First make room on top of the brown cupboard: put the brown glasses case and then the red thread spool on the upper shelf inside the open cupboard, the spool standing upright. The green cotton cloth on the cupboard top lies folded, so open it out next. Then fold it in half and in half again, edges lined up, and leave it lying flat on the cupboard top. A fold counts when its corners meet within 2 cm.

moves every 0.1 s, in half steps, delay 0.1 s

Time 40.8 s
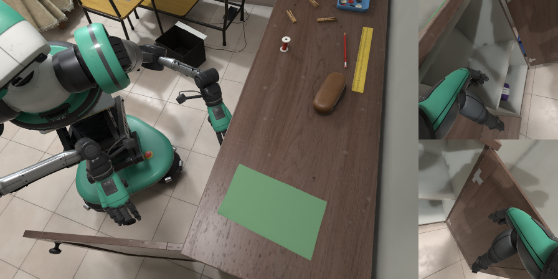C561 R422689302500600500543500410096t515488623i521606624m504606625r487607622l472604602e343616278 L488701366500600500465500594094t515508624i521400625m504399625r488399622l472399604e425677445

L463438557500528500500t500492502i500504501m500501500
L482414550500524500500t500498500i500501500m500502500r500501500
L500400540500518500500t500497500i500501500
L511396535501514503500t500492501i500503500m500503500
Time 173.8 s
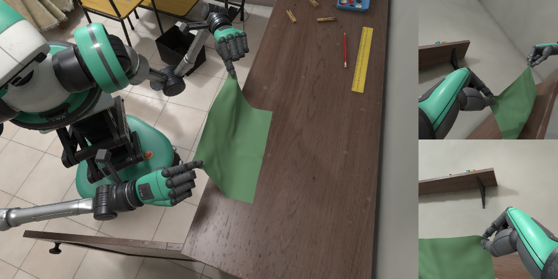C561 R482626305582529549548419466000t515535624i518548625m506544568r490541560l478541555e348629279 L503626369522556420486583554000t515460626i516446626m506456568r490459560l478459555e445688420

hold
hold
hold
hold
Rt501505499
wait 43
R497486501501500498500 L497486501
R494470501503500495500 L494468501
R489452502507500493500 L489450502
R485442505507500493500e490492494 L485438505
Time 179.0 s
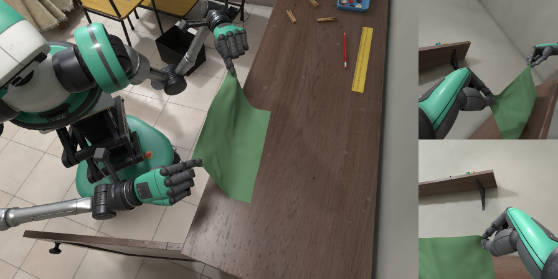C561 R481623305583527549547419466000t514535624i518548625m506544568r490541560l478541555e348629279 L502623369522556420486583554000t515460626i516446626m506456568r490459560l478459555e447687421

R477442507506500494500e482488491 L478438508
R472452510503500495500e476490489 L472450510
R472474510502500497500 L472474510
R478500508 L478500508
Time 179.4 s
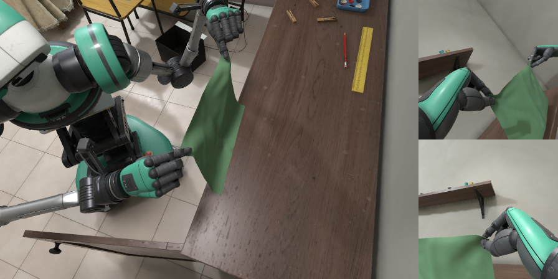C561 R477611307584521550543418462000t514535624i518548625m506544568r490541560l478541555e344627277 L498611370522556420485583554000t515460626i516446626m506456568r490459560l478459555e454681424

R493516503 L492516502
R504524500 L503522499
R504516500 L506516499
hold
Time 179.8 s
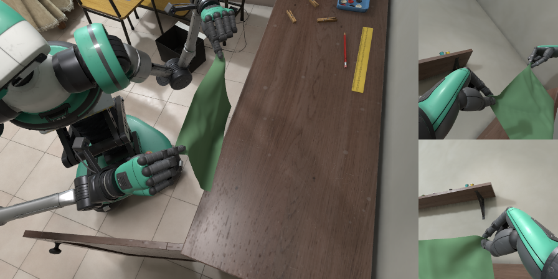C561 R474613307584520550543418462000t514535624i518548625m506544568r490541560l478541555e343629277 L496613371522556420485583554000t515460626i516446626m506456568r490459560l478459555e452683423

hold
R500498500
hold
hold
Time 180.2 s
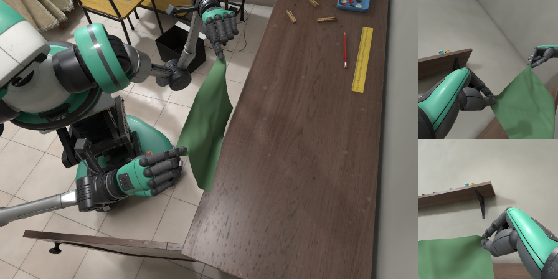C561 R475614307584520551543418462000t514535624i518548625m506544568r490541560l478541555e343629277 L496614371522556420485583554000t515460626i516446626m506456568r490459560l478459555e451683423

hold
hold
hold
hold
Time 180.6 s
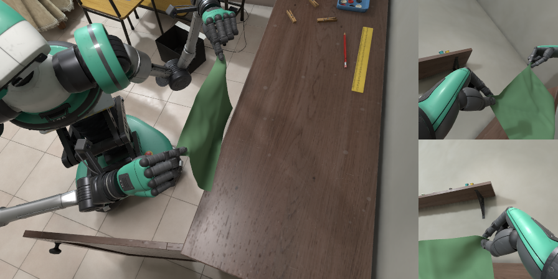C561 R475614307584520551543418462000t514535624i518548625m506544568r490541560l478541555e343629277 L496614371522556420485583554000t515460626i516446626m506456568r490459560l478459555e451683423

hold
hold
hold
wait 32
R488490504504498500500 L490488505500506500500
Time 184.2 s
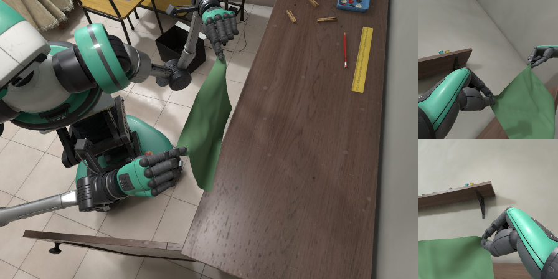C561 R475614307584520551543418462000t514535624i518549625m506544568r490541560l478541555e343629277 L496614371522556420485583554000t515460626i516446626m506456568r490459560l478459555e451683423

R476478508506498502500 L477478509500510500500
R466468512508496503500e473476490 L468468513500512500500
R464468512511494502500e470462491 L464470515500514500500
R477496507509496501500e482480495 L479496510500512500500
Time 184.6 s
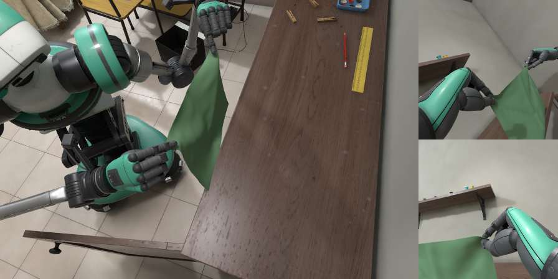C561 R469609309582519554545421459000t514535624i518549625m506544568r490541560l478541555e339626275 L491609373516556419490583555000t515460626i516446626m506456568r490459560l478459555e454681424

R497524501504498500500 L499524502
R520530494502498501500 L520528491499498502500
R536518488 L535518487500492500500
R543508485 L543508485500488500500
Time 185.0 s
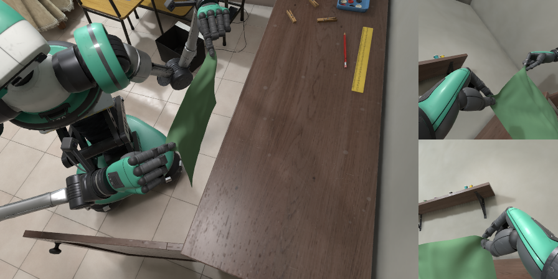C561 R470612309581517556546423457000t514535624i518549625m506544568r490541560l478541555e338626275 L492613373514556418490583555000t515460626i516446626m506456568r490459560l478459555e453682423

R543504485e540512516 L543504485500488500500
R539504487e535506515 L536502488500490500500
R531502489500500500500e527496513 L528502490500492500500
R516498494t501506499i500496499 L516500494500494500500
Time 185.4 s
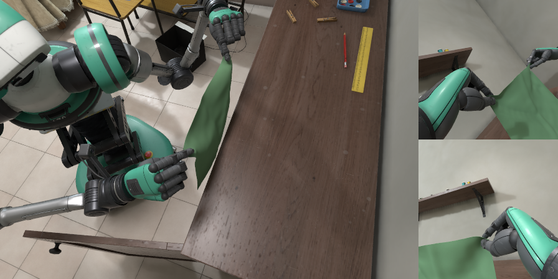C561 R479613306581517556546423457000t514535624i518549625m506544568r490541560l478541555e346628278 L501614370520556420486583554000t515460626i516446626m506456568r490459560l478459555e454682423

R504500498t501505499
Rt501506498i500495498
Rt501507498i501495498
hold
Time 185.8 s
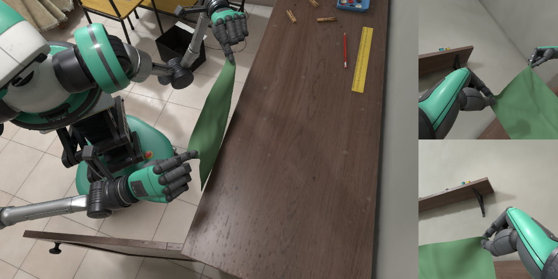C561 R481614305581518556546423457000t514534625i517547624m506544568r490541560l478541555e348627279 L502614369521556420485583554000t515460626i516446626m506456568r490459560l478459555e454682423

hold
hold
hold
hold
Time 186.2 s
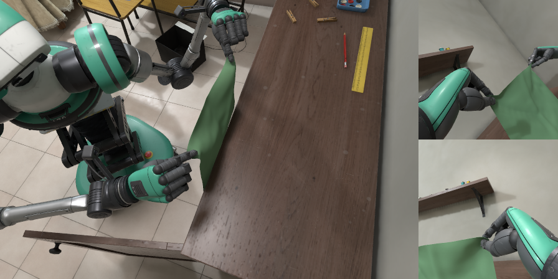C561 R481614305581518556546423457000t514534625i517547624m506544568r490541560l478541555e348627279 L502614369521556420485583554000t515460626i516446626m506456568r490459560l478459555e454682423

hold
hold
hold
hold
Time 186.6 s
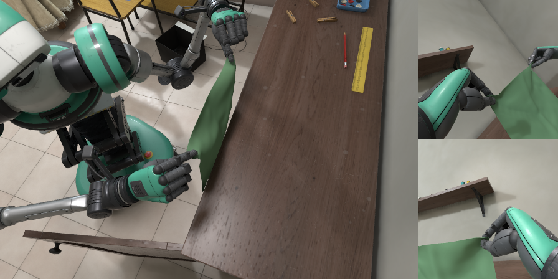C561 R481614305581518556546423457000t514534625i517547624m506544568r490541560l478541555e348627279 L502614369521556420485583554000t515460626i516446626m506456568r490459560l478459555e454682423

L500500500
hold
hold
hold
hold
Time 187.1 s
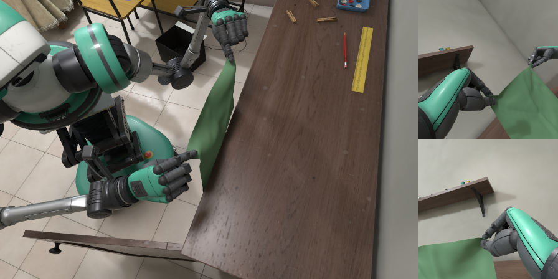C561 R481614305581518556546423457000t514534625i517547624m506544568r490541560l478541555e348627279 L502614369521556420485583554000t515460626i516446626m506456568r490459560l478459555e454682423

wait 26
R509508497501502503500 L508508498
R519516493501504506500 L519516493501500498500
R527516491501506506500 L528516490
R534512488501506506500 L534514488
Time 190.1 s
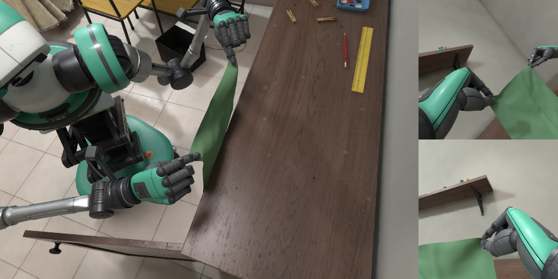C561 R483616304582519554547424456000t514534625i517547624m506544568r490541560l478541555e351628281 L505616368522556420486583554000t515460626i516446626m506456568r490459560l478459555e454682423

R536512488503506507500 L537512486
R537512486502508508500 L539512487498498499500
R537516486502508508500 L538516489
R536520488500508507500 L536522488
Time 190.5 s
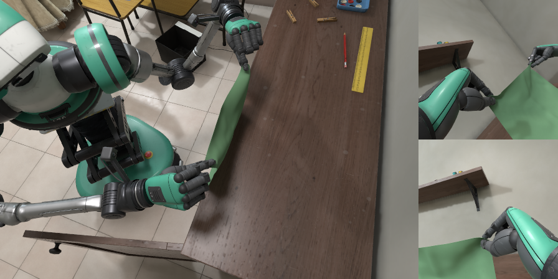C561 R491618302583522551549427453000t514534625i517547624m506544568r490541560l478541555e356628284 L512619365522556420486583554000t515460626i516446626m506456568r490459560l478459555e455681422

R535526487502508508500 L535528487
R532532487502508508500 L534534488
R531536489502510508500 L531536489
R528538490501510510500 L527538491
